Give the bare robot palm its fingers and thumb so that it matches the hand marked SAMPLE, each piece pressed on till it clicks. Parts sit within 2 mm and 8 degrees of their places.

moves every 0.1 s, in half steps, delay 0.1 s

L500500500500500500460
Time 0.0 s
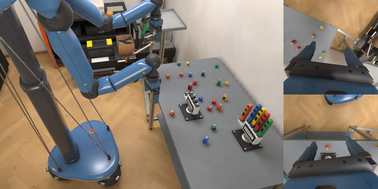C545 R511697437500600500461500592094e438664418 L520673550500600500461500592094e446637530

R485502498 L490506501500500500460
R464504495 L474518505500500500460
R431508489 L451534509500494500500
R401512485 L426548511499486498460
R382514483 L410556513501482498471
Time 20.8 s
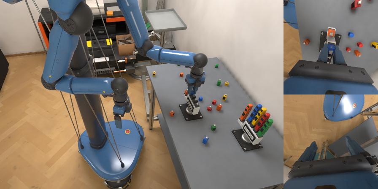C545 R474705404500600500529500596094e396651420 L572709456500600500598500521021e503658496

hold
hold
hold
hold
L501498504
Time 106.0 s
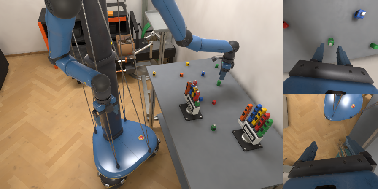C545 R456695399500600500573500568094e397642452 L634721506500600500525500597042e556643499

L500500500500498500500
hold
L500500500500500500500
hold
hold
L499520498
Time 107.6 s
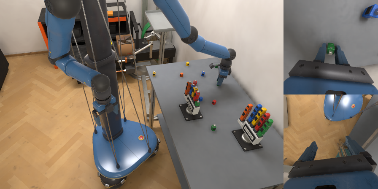C545 R456695399500600500573500568094e397642452 L633735506500600500525500597025e563639499

hold
hold
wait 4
L502502499
hold
hold
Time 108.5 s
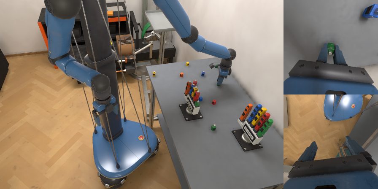C545 R456695399500600500573500568094e397642452 L634735506500600500525500597023e564638499

hold
L496482493500494500500
L488460485500484500500
L475440467500472500500
L467426453500462500500
L458428436500452500500
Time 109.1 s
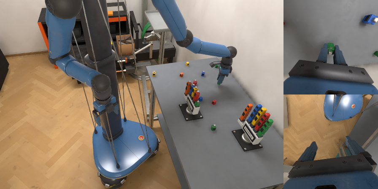C545 R456695399500600500573500568094e397642452 L630725501500600500509500600023e551646496

L452436420500442500500
L449448408501434502500
L450458404499428502500
L449468400498426501500
L446472398498424501500
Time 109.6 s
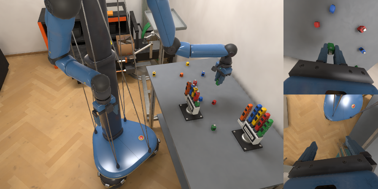C545 R456695398500600500573500568094e397642452 L617710478501600501451500587023e537652489

L444472399499422502500
L444472397499422502500
L442474397498424501500
L441472402500426500500
L432472408500430500500
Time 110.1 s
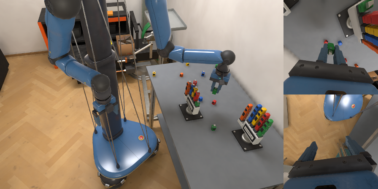C545 R456695398500600500573500568094e397642452 L602702450501600500405500533023e530653484

L423474419498436501500
L417480443498448501500
L418486470499460502500
L435492490499474502500
L458496499500486500500
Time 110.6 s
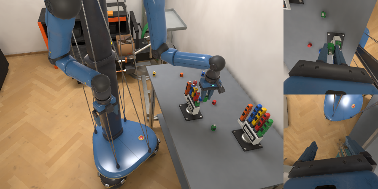C545 R456696398500600500573500568094e397642452 L581697434500600500401500484023e521654486

L480498501500494500500
L494500500501498502500
hold
L500500500
hold
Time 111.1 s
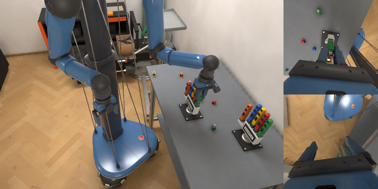C545 R456695398500600500573500568094e397642452 L577697434500600500402500479023e519655487

hold
hold
L498498501
hold
hold
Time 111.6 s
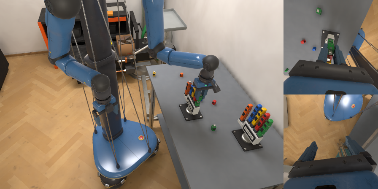C545 R456695399500600500573500568094e397642452 L577697434500600500402500479023e519655487

L499508502
L499516504
L501518504
L501514504
L497506505
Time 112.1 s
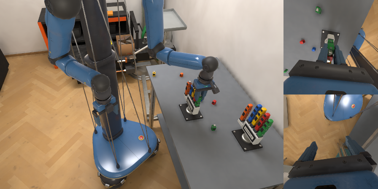C545 R456695399500600500573500568094e397642452 L577700435500600500402500480023e518655487

L495502503
L496502499
L499502496
L499506498
L501510502
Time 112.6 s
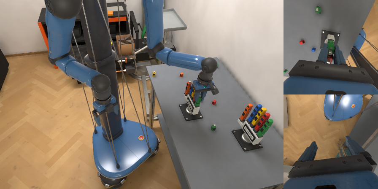C545 R456695399500600500573500568094e397642452 L577701435500600501402500479023e518655487

L499508502
hold
hold
L500514500
L498520501
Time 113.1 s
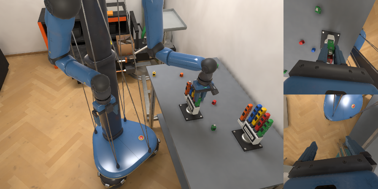C545 R456695399500600500573500568094e397642452 L577701435500600500402500479023e518655488

L498520501
L498518501
L498508501
L498496501
L498494501
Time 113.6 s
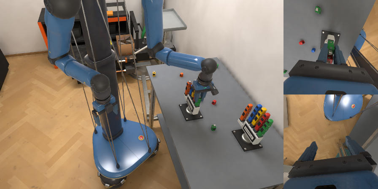C545 R456696399500600500573500568094e397642452 L577702435500600500402500480023e518655488

hold
hold
L498494501500500500519
hold
hold
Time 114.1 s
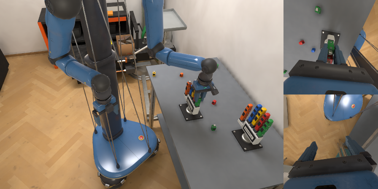C545 R456695398500600500573500568094e397642452 L577701435500600500402500480023e518655488

hold
hold
hold
L501498498500502500500
L504484484502514499500
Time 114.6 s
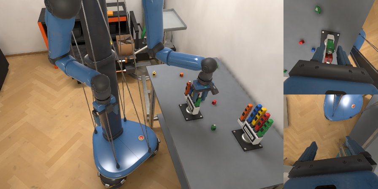C545 R456695399500600500573500568094e397642452 L576701435500600500402500480042e518655488

L506472467504530501500
L517474446506556500500
L530486434508576500500
L538508438510584497500
L543530451509586496500
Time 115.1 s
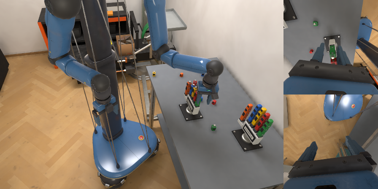C545 R456695399500600500573500568094e397642452 L581696422502600506404500528042e528652475

L545544466509588494500
L543552476506588492500
L543560484506586492500
L544564488504584491500
L543564491502576491500
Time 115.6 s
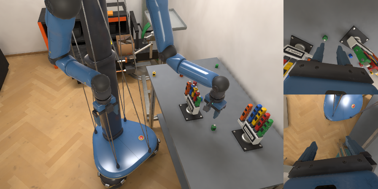C545 R456695399500600500573500568094e397642452 L594710414514599508457499590042e533649469

L540560494500564492500
L528546497498542494500
L516530500499522496500
L509514502499510498500
L502504501
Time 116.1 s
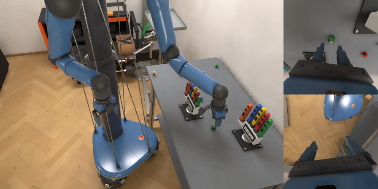C545 R456695398500600500573500568094e397642452 L602723413521598501499499600042e535648469

hold
hold
hold
L498520501
L498542501
L500552500499498498500
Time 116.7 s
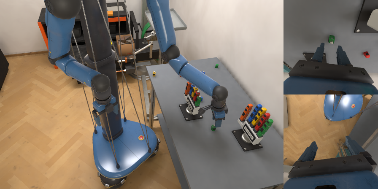C545 R456695399500600500573500568094e397642452 L601726413520598501499500600042e536648468

L500552500499498498490
L500542500
L500524500
hold
hold
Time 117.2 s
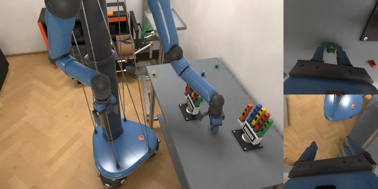C545 R456695398500600500573500568094e397642452 L602737413521598501498500600034e539646465

L498500501
L500500500500500500468
hold
L500500500
hold
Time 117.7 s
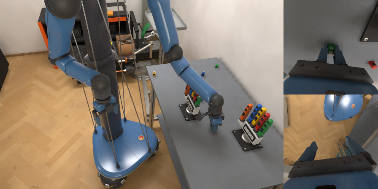C545 R456695398500600500573500568094e397642452 L601737413521598501498500600023e539646465

hold
hold
L491476504500510500500
L484448508500524500500
L473424515500544500500
L465406517501562502500
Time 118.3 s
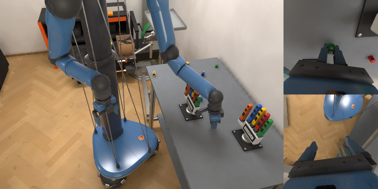C545 R456696398500600500573500568094e397642452 L598727414521598496517500599023e532650473

L462398520501576502500
L459394523500588500500
L454394531500594500500
L450396538502594499500
L449414549502582499500
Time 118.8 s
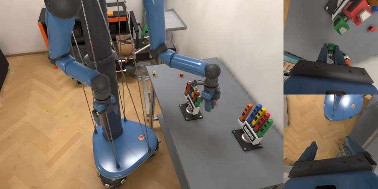C545 R456695399500600500573500568094e397642452 L586698422512598482584500555023e520655486

L451438558501564502500
L462462551501544502500
L475482538500524500500
L487494520500512500500
hold
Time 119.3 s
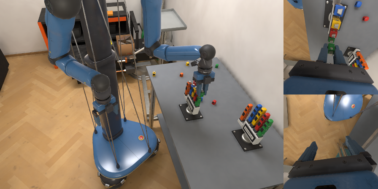C545 R456695399500600500573500568094e397642452 L577688434505598479598500521023e513655492

hold
hold
L501500502
L499502502
L499510504
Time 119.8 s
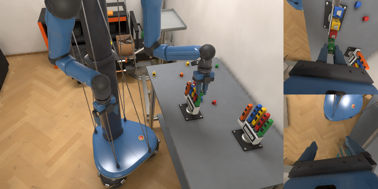C545 R456695398500600500573500568094e397642452 L577689434505598479598500521023e513655492

L500516506
L501516504
L501512502
L499506502
L496504501
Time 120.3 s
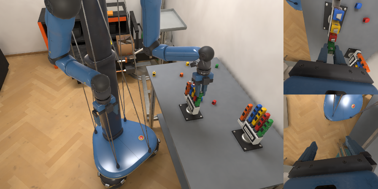C545 R456695399500600500573500568094e397642452 L577692435505598479598500521023e512655493

L497500497
L498502494
L499508498501500502500
L500512500
hold
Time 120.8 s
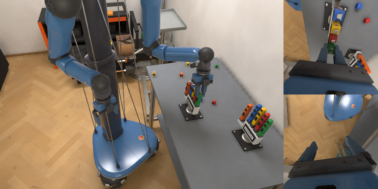C545 R456695399500600500573500568094e397642452 L577693435504598479598500521023e512655493

hold
hold
L500514500
L499520498
L499520498
L499518498
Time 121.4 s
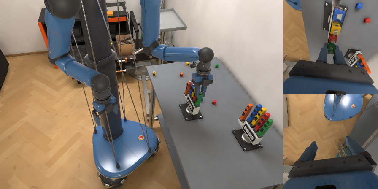C545 R456695399500600500573500568094e397642452 L577694435505598479598499521023e512655493

L499508498
L498496501
L498494501
hold
hold
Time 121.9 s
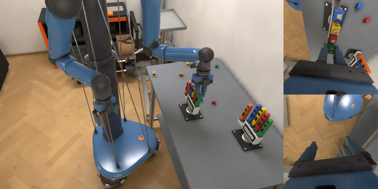C545 R457696398500600500573500568094e397642452 L577694435504598480598500521023e512655493

L498494501500500500519
hold
hold
hold
hold
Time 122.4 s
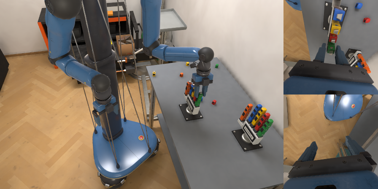C545 R456695398500600500573500568094e397642452 L577693435505598479598500521042e512655493

hold
L499498502500498500500
L498486515500488500500
L495474536500474500500
L499466566500450500500
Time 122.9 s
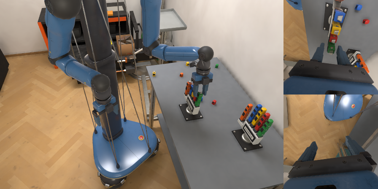C545 R456695398500600500573500568094e397642452 L576691437506598480596500527042e510655495

L504468592500428500500
L515484597500416500500
L524506591500412500500
L528522584502412499500
L527530578502412501500
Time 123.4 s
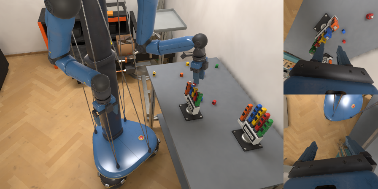C545 R456695399500600500573500568094e397642452 L579687461518598488554501584042e499654499

L525538572502412499500
L522544569502412499500
L520548567500412500500
L521550565500414500500
L519554563502412499500
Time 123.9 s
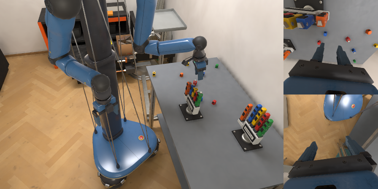C545 R456695398500600500573500568094e397642452 L586699481520598505472501596042e498654497

L519558563502412499500
L520564567502414499500
L519566572502416499500
L516560568502428499500
L511552559499444498500
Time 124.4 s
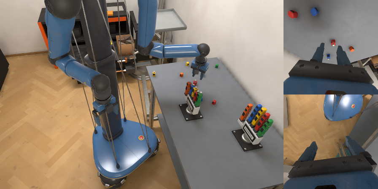C545 R456695398500600500573500568094e397642452 L591716500509598519411499545042e507655494

L507538544499464498500
L505522526502482499500
L503510512
L501502502500498500500
hold
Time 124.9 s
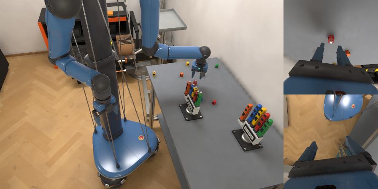C545 R456695399500600500573500568094e397642452 L592723508505598521403500523042e510655494

hold
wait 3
L502500499
hold
L502500499
hold
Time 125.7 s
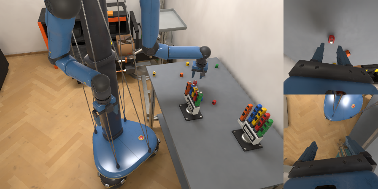C545 R456695398500600500573500568094e397642452 L593723508504598520403500522042e511655494

hold
L500520500
L500542500
L500552500
L500554500500500500490
L500540500
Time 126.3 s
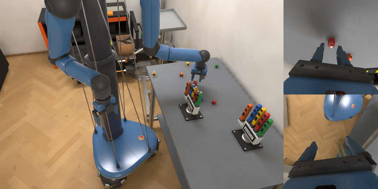C545 R456695399500600500573500568094e397642452 L593732508504598520403500522042e513655494

L500522500
L500508500
hold
hold
L500500500500500500468
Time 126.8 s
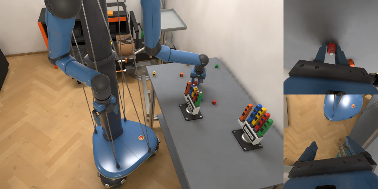C545 R456695399500600500573500568094e397642452 L593737508504598520403500522032e514655494

hold
L500500500
hold
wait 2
L499480490500512500500
L498458478500528500500
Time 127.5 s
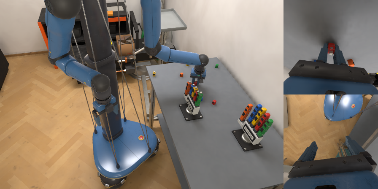C545 R456695399500600500573500568094e397642452 L593737508505598520403500523023e513655494

L498432459500550500500
L496414445500570500500
L494416439500582500500
L494424439500588500500
L494432439500588500500
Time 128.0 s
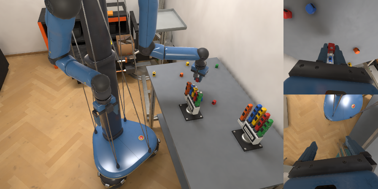C545 R456696398500600500573500568094e397642452 L592716494516598514434500575023e502655495

L492440438499588502500
L491444436499588502500
L490446437500588500500
L487448435500588500500
L487450433498588501500
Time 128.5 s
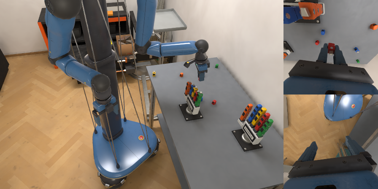C545 R456695399500600500573500568094e397642452 L589700477521598498512499599023e500655497

L484450430498588501500
L481452426500586500500
L475456422501586502500
L468462417501584502500
L462476419498574501500
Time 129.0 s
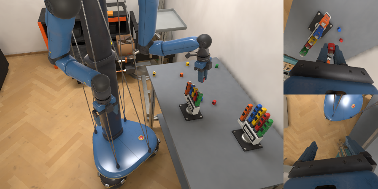C545 R456695399500600500573500568094e397642452 L583687457512598484582499558023e507655496

L460490428498558501500
L470500448499538502500
L482504470499520502500
L493504487500508500500
hold
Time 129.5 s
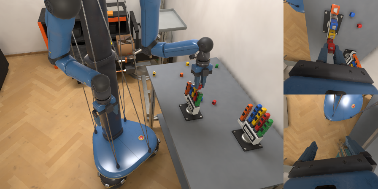C545 R456695398500600500573500568094e397642452 L575685442504598480598500521023e510655495

L500500500
hold
L500502500
L499512498
L501520496
L503520495
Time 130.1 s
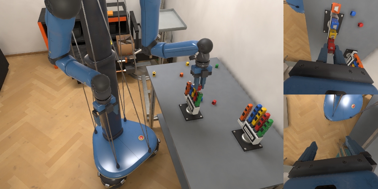C545 R456695398500600500573500568094e397642452 L575687442504598480598500521023e509655495

L504514499
L499508502
L497508503
L498506499
L500502494
